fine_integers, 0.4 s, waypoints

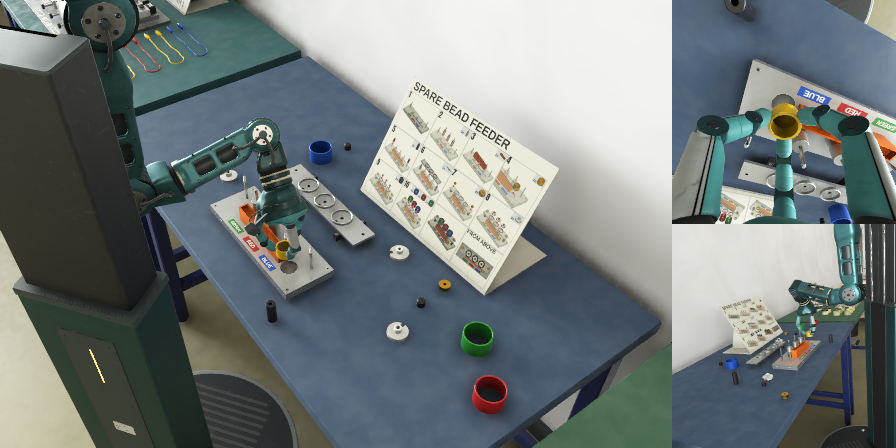R 190 -218 88, 0 0 -100, 70 71 0, 30, tips 0 -24 152, 22 13 152, -18 10 152. Base. Camera -706 -648 1078, 69 24 -69, 32 -95 -1
19011,-21819,8819,11857,29064,-33,2984,0,-2382,15197,2189,1264,15171,-1780,1028,15190,0,0,0

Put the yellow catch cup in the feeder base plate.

19245,-22029,8680,11854,29054,48,1510,0,-1128,14727,783,261,14472,-381,128,14390,7,0,5
